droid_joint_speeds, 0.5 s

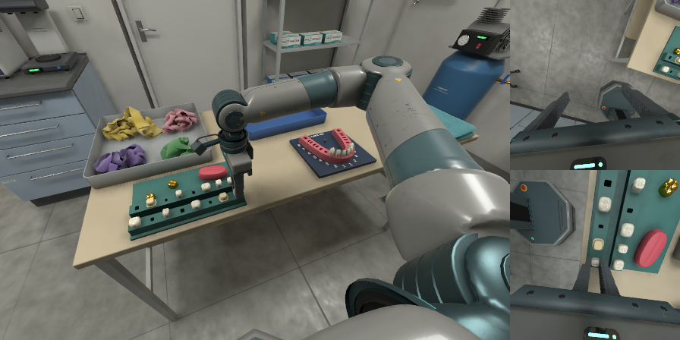R joints 96 42 -97 122 -88 85 -4, 503 -177 50, 0 0 -100, 99 -11 0, 19. L joints 116 72 -84 117 112 -113 69, 441 422 264, 0 0 -100, 33 -94 0, 128. Torso joints 630. Base. Head -28 44. Camera 128 -37 519, 64 -33 -69, -46 -89 0

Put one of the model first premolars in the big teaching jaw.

[0.22, 0.13, 0.13, -0.02, 0.28, 0.17, -0.39, 1.00, 0.00, 0.00, 0.00, 0.00, 0.00, 0.00, 0.00, 0.00, -0.001, 0.000, 0.000, 0.000, 0.00, 0.00]
